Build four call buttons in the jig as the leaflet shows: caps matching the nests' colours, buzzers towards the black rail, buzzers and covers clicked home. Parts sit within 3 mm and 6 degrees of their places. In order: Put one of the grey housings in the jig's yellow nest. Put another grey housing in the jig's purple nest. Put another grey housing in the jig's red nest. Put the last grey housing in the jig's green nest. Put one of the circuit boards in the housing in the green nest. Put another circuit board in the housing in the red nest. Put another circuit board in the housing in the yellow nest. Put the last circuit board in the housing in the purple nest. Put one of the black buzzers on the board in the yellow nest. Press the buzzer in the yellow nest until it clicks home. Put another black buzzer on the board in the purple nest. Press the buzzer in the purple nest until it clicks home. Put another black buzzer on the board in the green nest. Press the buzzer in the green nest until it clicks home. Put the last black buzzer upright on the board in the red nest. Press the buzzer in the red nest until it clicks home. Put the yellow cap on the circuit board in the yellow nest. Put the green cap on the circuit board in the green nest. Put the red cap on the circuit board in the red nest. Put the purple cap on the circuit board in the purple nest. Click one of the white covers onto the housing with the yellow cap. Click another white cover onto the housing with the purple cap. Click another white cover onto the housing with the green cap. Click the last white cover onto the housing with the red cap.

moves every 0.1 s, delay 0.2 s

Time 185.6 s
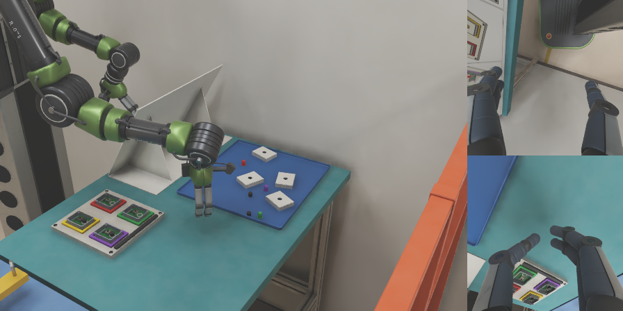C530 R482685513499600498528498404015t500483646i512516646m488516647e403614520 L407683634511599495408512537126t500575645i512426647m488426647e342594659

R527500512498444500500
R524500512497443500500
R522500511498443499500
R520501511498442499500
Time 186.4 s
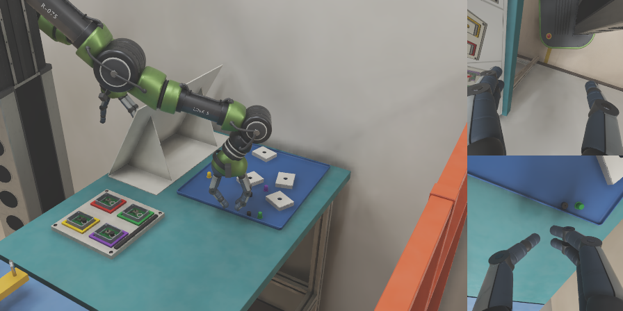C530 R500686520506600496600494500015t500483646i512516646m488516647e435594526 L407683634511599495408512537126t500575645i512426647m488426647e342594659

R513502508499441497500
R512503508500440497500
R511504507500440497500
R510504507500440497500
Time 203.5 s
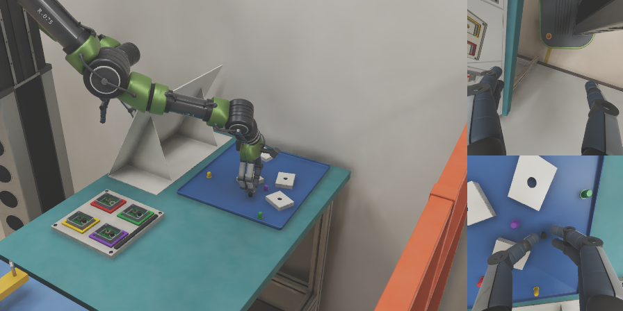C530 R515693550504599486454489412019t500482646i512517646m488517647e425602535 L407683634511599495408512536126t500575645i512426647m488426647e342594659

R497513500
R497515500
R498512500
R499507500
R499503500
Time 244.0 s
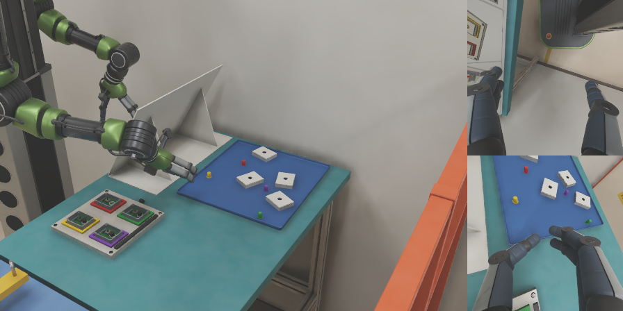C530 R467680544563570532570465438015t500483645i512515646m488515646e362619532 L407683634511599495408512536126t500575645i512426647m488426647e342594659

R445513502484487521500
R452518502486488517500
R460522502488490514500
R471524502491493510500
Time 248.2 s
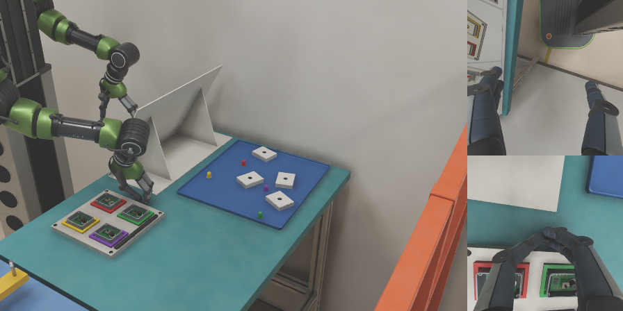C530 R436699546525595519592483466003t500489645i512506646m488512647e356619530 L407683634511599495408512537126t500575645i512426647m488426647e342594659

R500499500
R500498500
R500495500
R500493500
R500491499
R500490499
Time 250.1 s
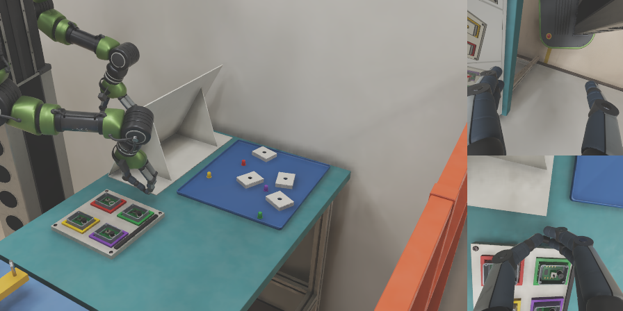C530 R440690546525595519592483466003t500489645i512506646m488512647e357619530 L407683634512599495408512536126t500575645i512426647m488426647e342594659

R554493505500512500500
R548496505500519500500
R541498504500525500500
R535499504500530499500
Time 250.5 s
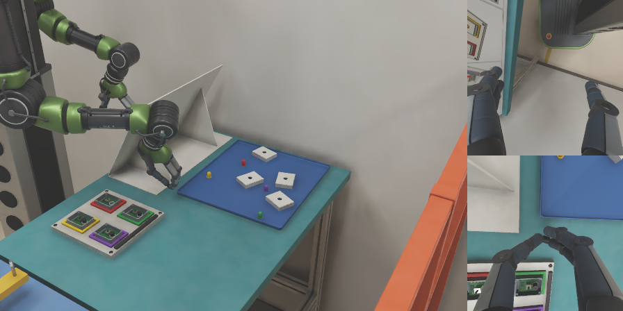C530 R460687548526595516588483456003t500489645i512506646m488512647e376620530 L407683634511599495408512537126t500575645i512426647m488426647e342594659

R531500504500532499500
R529501504500533499500
R527501504501534499500t500503499
R525501503501534499500i500499499m500495498
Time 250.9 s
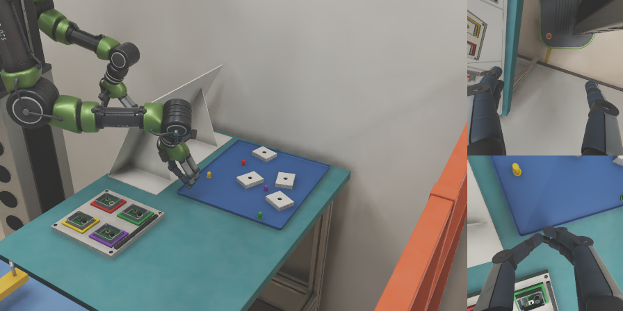C530 R470687548530595507571482432003t500489645i512506646m488512647e380619530 L407683634511599495408512537126t500575645i512426647m488426647e342594659

R524502503501535499500t500504498m500494498
R523502503500535500500
R522503504500535500500
R522503503500535499500
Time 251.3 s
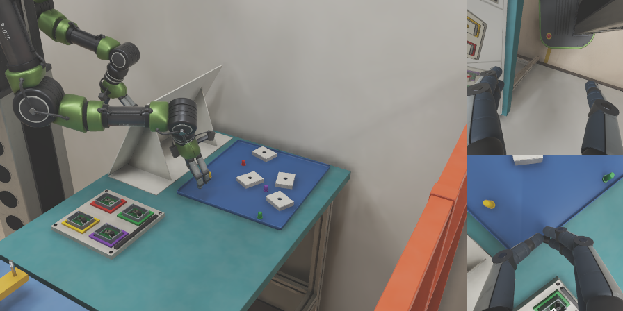C530 R479688549530595495539483410002t500489645i512505645m488512647e384619531 L407683634511599495408512536126t500575645i512426647m488426647e342594659

R521504503500535499500t500503499
R520504503500534499500
R519504503500533499500
R517505502500530499500
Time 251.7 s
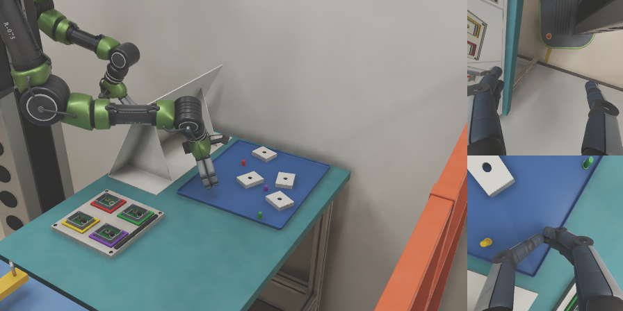C530 R486690550526595483501482402002t500489644i512505645m488512647e387618532 L407683634511599495408512536126t500575645i512426647m488426647e342594659

R515506502500527499500t500502500i500501501m500495499
R513505502500524499500t500501500
R511506501500521499500
R509506501500517499500t500502499m500496498
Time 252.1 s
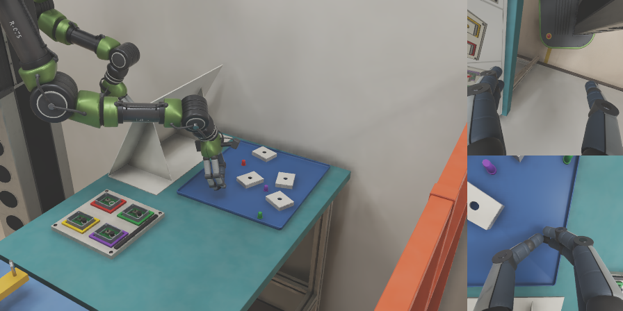C530 R492691550519595475467482407003t500489645i512506645m488512647e392617533 L407683634511599495408512537126t500575645i512426647m488426647e342594659

R506507501500513500500
R504506501500509500500
R502506500
R500507499
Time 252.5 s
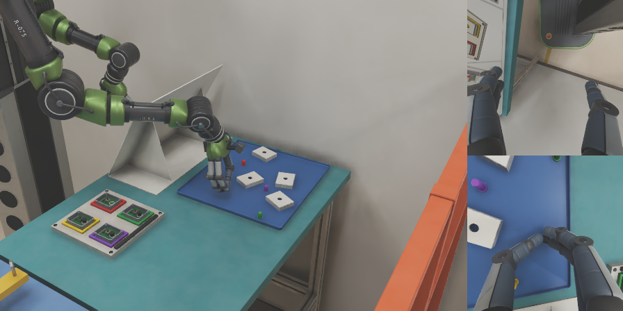C530 R495694551513595472449482416003t500488645i512506646m488511647e397616535 L407683634511599495408512537126t500575645i512426647m488426647e342594659

R499508499
R499508499
R499507500
R500505500
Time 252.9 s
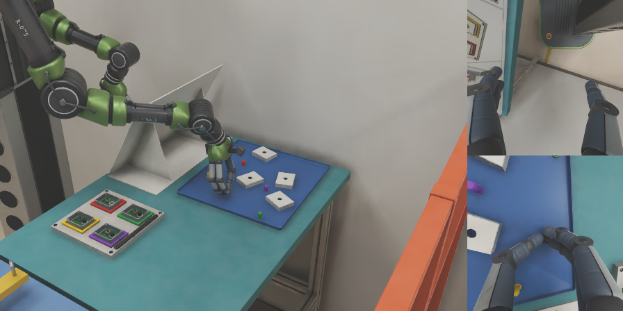C530 R496696551513595472447482417003t500488645i512506646m488511647e398616535 L407683634511599495408512536126t500575645i512426647m488426647e342594659

hold
R500502500
hold
hold
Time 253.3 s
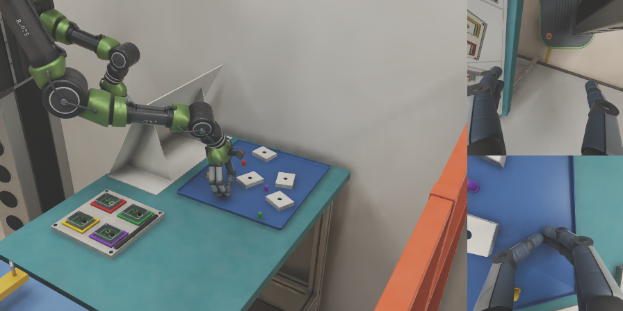C530 R496698551513595472447482417003t500488645i512506646m488511647e399616536 L407683634511599495408512537126t500575645i512426647m488426647e342594659

hold
hold
R499499499
R498499499
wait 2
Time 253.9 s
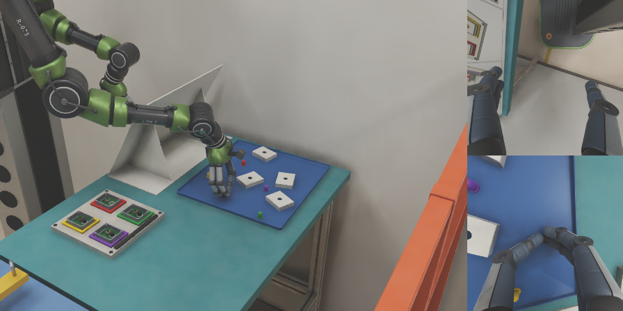C530 R496698551513595472448482417003t500488645i512506646m488511647e399615536 L407683634511599495408512537126t500575645i512426647m488426647e342594659

hold
Rm500497499
R499500500t500501500m500499500
Rt500499500i500501500m500501500
Rt500498500i500503500m500502500
Rt500496500i500504500m500503500
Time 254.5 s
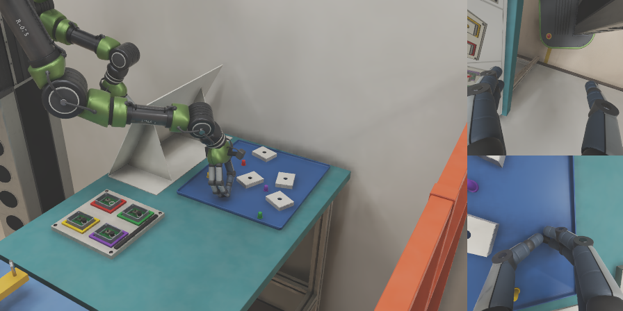C530 R495698551513595472448482417004t500488645i512506646m488512647e398616535 L407683634511599495408512536126t500575645i512426647m488426647e342594659

Rt500495500i500505500m500504500
Rt500491500i500510500m500506499
Rt500490501
Rt500491501i500507501m500503500
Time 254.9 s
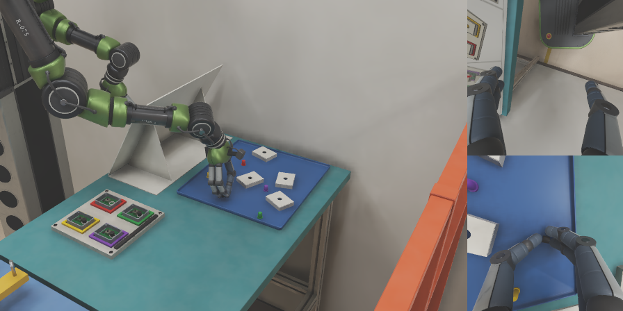C530 R495698551513595472448482417009t500486645i512510646m488515647e398616536 L407683634511599495408512537126t500575645i512426647m488426647e342594659

Rt500492501
R499501499500501500500
Rt500495501
hold
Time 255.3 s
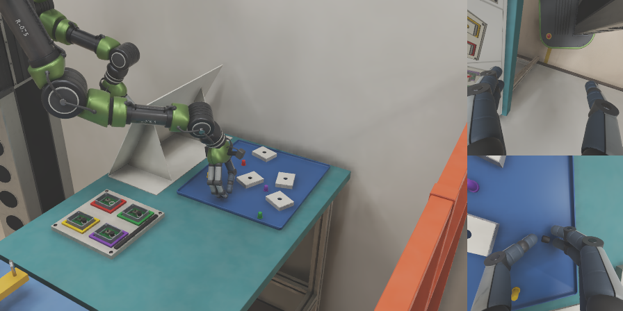C530 R495698551513595472447482417023t500478645i512518647m488519647e398616535 L407683634511599495408512537126t500575645i512426647m488426647e342594659

R500500500500500500500t500496502
R500498500t500497502
R499496500
R499493500
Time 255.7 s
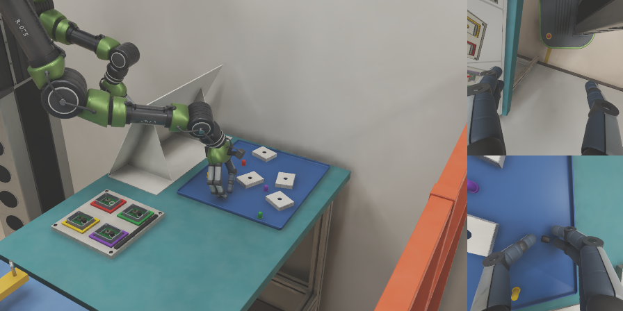C530 R495698551513595472447483417025t500476645i512518647m488519647e398616535 L407683634511599495408512537126t500575645i512426647m488426647e342594659

R499490499t500501500
R499487500500499500500t500505499
R498488500498494498500
R498490500495487496500
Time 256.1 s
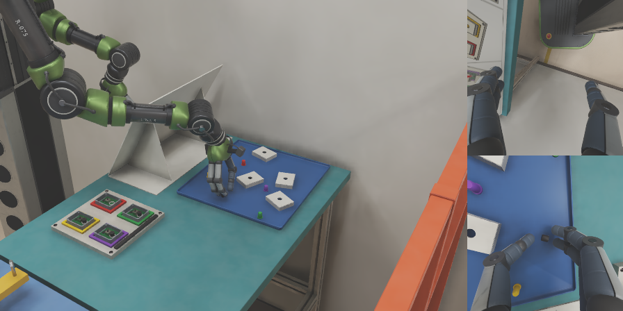C530 R495695551513595472447483417027t500475646i512518647m488519647e398616535 L407683634511599495408512536126t500575645i512426647m488426647e342594659

R496492500491476492500t500502500
R496494500488465488500
R493496499487456483500
R493498499488451479500
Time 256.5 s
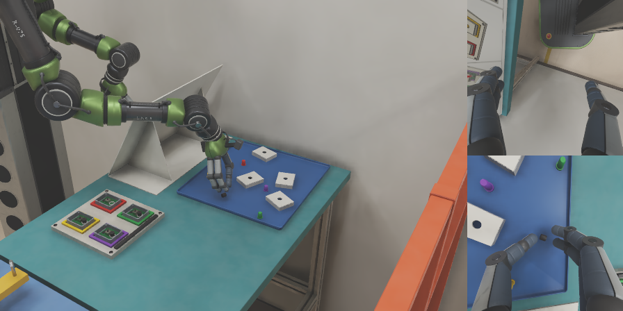C530 R495692551523592469461479410022t500479646i512518647m488519647e394617535 L407683634511599495408512536126t500575645i512426647m488426647e342594659

R493499498491449476500
R494500497493448475500
R495501497497449475500
R496503497500452476500
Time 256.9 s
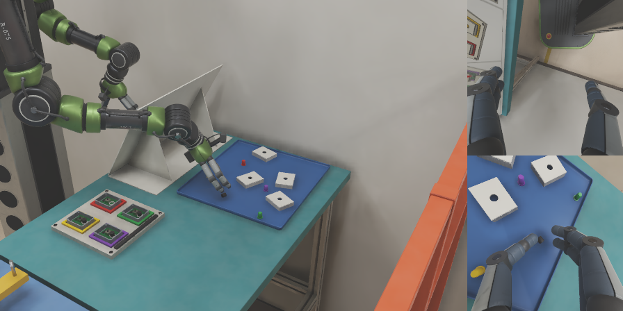C530 R494691550558579480507471405022t500480646i512518647m488519647e382619532 L407683634511599495408512537126t500575645i512426647m488426647e342594659

R497503498503458478500
R498504498504463481500
R499503498505470485500
R499503498505475488500
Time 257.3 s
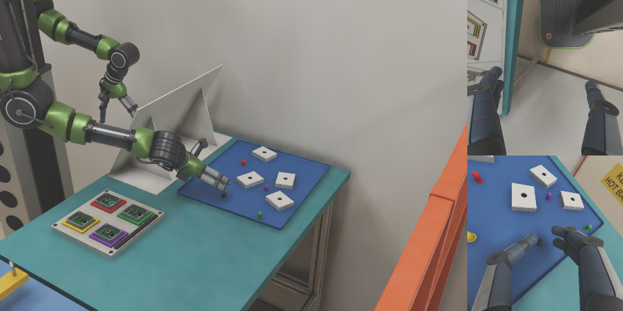C530 R493692550578560517546463419022t500480646i512518647m488519647e377620530 L407683634511599495408512536126t500575645i512426647m488426647e342594659

R499503499504482492500
R499503499503488495500
hold
hold
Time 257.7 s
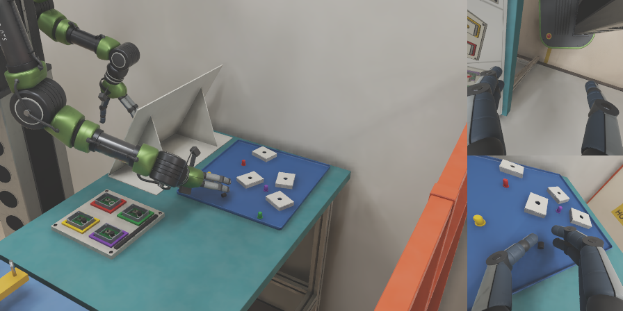C530 R493693550577548541561459432022t500480646i512518647m488519647e384619528 L407683634511599495408512536126t500575645i512426647m488426647e342594659

hold
hold
hold
R500500500
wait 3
R500503499500495500500
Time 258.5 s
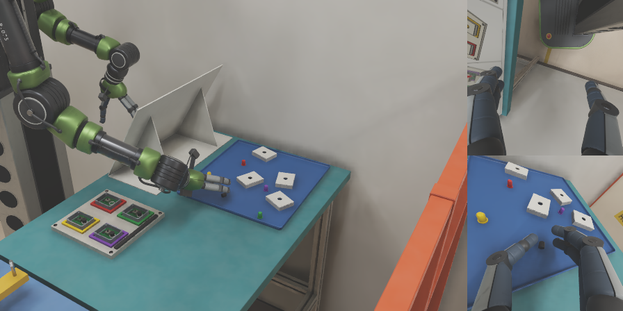C530 R493693550577547544563459434022t500480646i512518647m488519647e387618527 L407683634511599495408512537126t500575645i512426647m488426647e342594659

R501506499500492499500
R501509498500492499500
R500512499
R500511500
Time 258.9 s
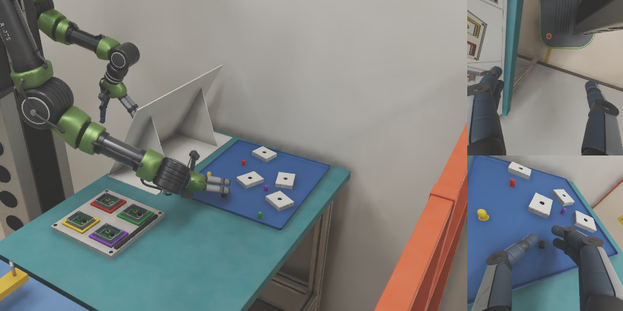C530 R493695550574547548566459437022t500480646i512518647m488519647e389618527 L407683634511599495408512536126t500575645i512426647m488426647e342594659

R499510500
hold
hold
R499503500499500501500
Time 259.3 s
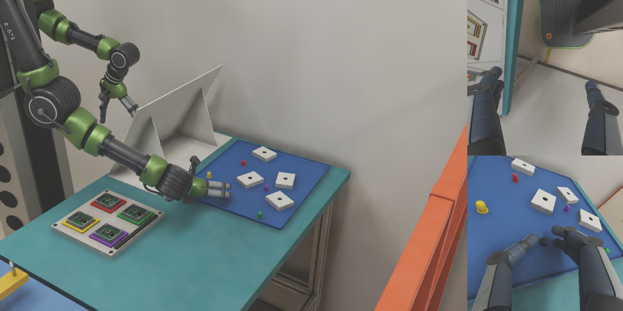C530 R493698550573546550568459439021t500481645i512518647m488519647e394617525 L407683634511599495408512537126t500575645i512426647m488426647e342594659

hold
Rt500497501
hold
Rt500496501
